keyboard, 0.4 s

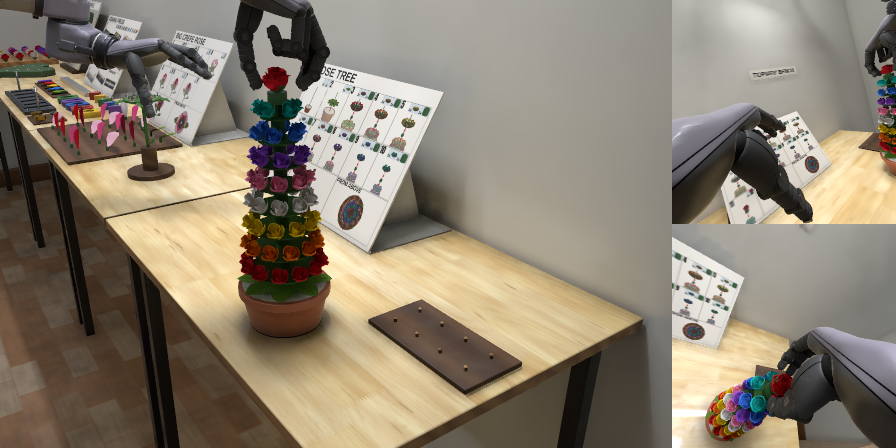R -69 130 759, -1 100 0, 98 1 18, 41, tips 15 19 124, 23 74 126, 5 75 125, -11 40 65, -27 38 60. L -284 210 1095, 58 75 -32, -81 56 -17, 96, tips 15 12 123, 26 -105 124, 5 -106 125, -16 -106 122, -40 -102 103. Base. Camera 468, 0 39 92, 100 0 0

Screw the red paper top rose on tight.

R> r9 s1
